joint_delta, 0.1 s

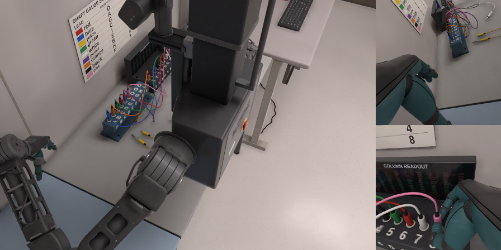R joints -8 60 18 70 110 -71 -23, 457 -577 74, 0 64 -77, 100 1 1, 2, tips 19 34 106, 18 57 108, 7 45 63, -10 43 55. L joints 26 60 -9 117 95 -89 -33, 444 286 226, 0 0 -100, -34 94 0, 96, tips 15 12 123, 21 -106 124, 4 -106 125, -13 -107 122. Torso joints 382. Base. Camera -211 666 1148, 26 -60 -76, -90 -43 3

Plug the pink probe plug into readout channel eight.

R504498496497498500497498t499511494i502490495m500499501r500500500 L501500500499500500500500
